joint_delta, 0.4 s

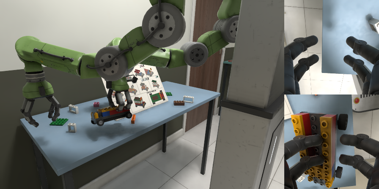R joints -52 -3 47 55 43 -124 -76, 357 152 107, 0 0 -100, -99 15 0, 25, tips 18 -21 130, 18 20 130, -18 20 130, -18 -20 130. L joints 30 0 44 58 135 127 -163, 468 425 112, 0 0 -100, 5 -100 0, 45, tips 19 31 147, 18 -30 147, -18 -31 147, -18 30 147. Torso joints 767. Base. Camera -237 587 413, 69 -66 -31, -69 -72 0

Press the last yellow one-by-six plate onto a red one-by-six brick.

R567440585513541436632507t500496500i500505500m500505500r500492500 L500500500500500499500501t500501500i500500500m500499500 B500500500
